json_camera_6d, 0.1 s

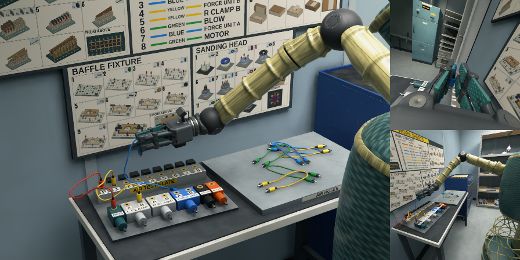R -155 33 1697, -90 27 -34, -42 -36 83, 13. Base. Camera 931, -2 -91 -41
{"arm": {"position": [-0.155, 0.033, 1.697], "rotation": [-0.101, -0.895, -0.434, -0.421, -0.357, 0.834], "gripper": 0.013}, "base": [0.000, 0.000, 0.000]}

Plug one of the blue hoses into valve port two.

{"arm": {"position": [-0.186, 0.061, 1.712], "rotation": [-0.100, -0.895, -0.434, -0.414, -0.359, 0.836], "gripper": 0.000}, "base": [0.000, 0.000, 0.000]}
